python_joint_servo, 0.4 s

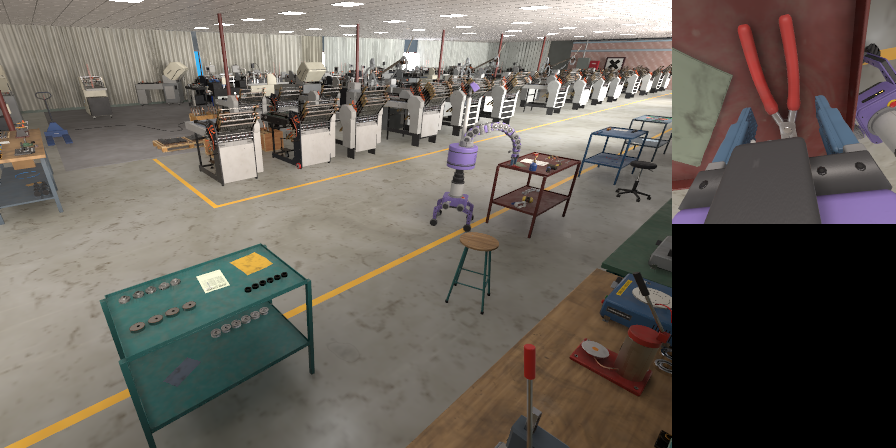R joints -2 24 -16 14 11 17 53, 606 232 40, 0 -1 -100, -45 -89 0, 72. Torso joints 154. Base. Camera 355 -4613 1256, -37 82 -43, 91 41 0
arm.servo_j([-0.029, 0.427, -0.282, 0.236, 0.190, 0.293, 0.919])
arm.gripper.move(0.072)
torso.move(0.154)
base.move(0.000, 0.000, 0.000)

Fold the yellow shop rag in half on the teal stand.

arm.servo_j([-0.040, 0.348, -0.256, 0.312, 0.335, 0.273, 0.632])
arm.gripper.move(0.053)
